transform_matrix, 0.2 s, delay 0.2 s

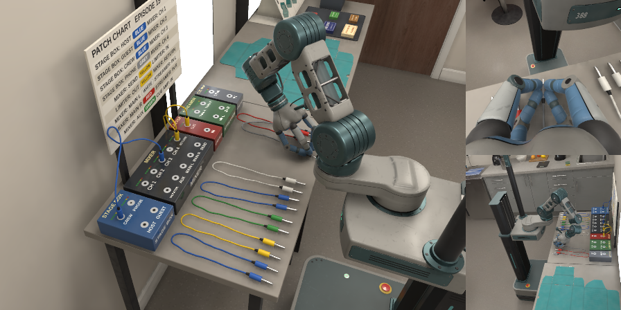R 323 -152 876, -67 18 -72, 68 55 -49, 11, tips 0 -15 157, 15 0 157, 0 15 157, -15 0 157. Base. Camera 215 845 1758, 24 -69 -68, -94 -35 2
matrix: -0.303 0.678 -0.670 0.323 0.819 0.545 0.181 -0.152 0.488 -0.493 -0.720 0.876; gripper: 0.011; thumb: 0.000 -0.015 0.157; index: 0.015 0.000 0.157; middle: 0.000 0.015 0.157; ring: -0.015 0.000 0.157
base: 0.000 0.000 0.000

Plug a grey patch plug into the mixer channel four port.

matrix: -0.304 0.677 -0.670 0.323 0.818 0.546 0.181 -0.152 0.489 -0.493 -0.720 0.876; gripper: 0.026; thumb: 0.000 -0.021 0.157; index: 0.021 0.000 0.157; middle: 0.000 0.024 0.158; ring: -0.024 0.000 0.158
